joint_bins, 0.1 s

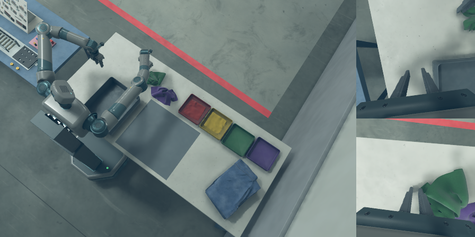R joints 88 3 -115 44 107 -71 42, 776 -57 822, 0 0 -100, -7 -100 0, 19. L joints 109 45 -109 121 98 -79 74, 518 217 987, 0 0 -100, 4 -100 0, 40. Torso joints 698. Base. Camera -121 -920 2976, 30 16 -94, 58 -81 5

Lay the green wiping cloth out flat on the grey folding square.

128 128 127 128 127 127 130 28 128 128 128 128 128 128 128 80 128 128 128 128
